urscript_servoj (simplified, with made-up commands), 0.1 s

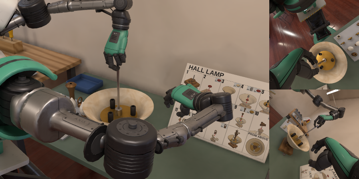R joints 89 83 -88 86 161 -69 -109, 490 -340 992, 34 47 -81, 0 87 50, 28, tips 15 25 124, 24 68 125, 6 69 125, -10 40 66, -21 39 60. L joints 116 -1 -92 60 118 -101 -105, 492 -69 1069, 41 9 -91, 89 18 42, 15, tips 15 -32 124, 23 -62 125, 7 -63 126, -10 -41 65, -21 -39 59. Torso joints 236. Base. Camera -200 -813 1504, 64 61 -47, 69 -72 1
right: servoj([1.5467, 1.4537, -1.5414, 1.4933, 2.8020, -1.2098, -1.9004])
right: rq_move(180)
right: set_thumb([0.015, 0.025, 0.124])
right: set_index([0.024, 0.068, 0.125])
right: set_middle([0.006, 0.069, 0.125])
right: set_ring([-0.010, 0.040, 0.066])
right: set_little([-0.021, 0.039, 0.060])
left: servoj([2.0187, -0.0125, -1.6119, 1.0425, 2.0676, -1.7549, -1.8353])
left: rq_move(215)
left: set_thumb([0.015, -0.032, 0.124])
left: set_index([0.023, -0.062, 0.125])
left: set_middle([0.007, -0.063, 0.126])
left: set_ring([-0.010, -0.041, 0.065])
left: set_little([-0.021, -0.039, 0.059])
set_torso([0.236])
set_base([0.000, 0.000, 0.0000])

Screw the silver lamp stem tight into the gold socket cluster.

right: servoj([1.5465, 1.4568, -1.5395, 1.4967, 2.8014, -1.2098, -1.8991])
right: rq_move(179)
right: set_index([0.024, 0.067, 0.125])
left: servoj([2.0184, 0.0170, -1.6084, 1.0634, 2.0720, -1.6555, -1.3814])
left: rq_move(218)
left: set_index([0.024, -0.060, 0.125])
left: set_middle([0.006, -0.062, 0.126])
left: set_ring([-0.010, -0.041, 0.066])
set_base([0.000, 0.000, 0.0001])
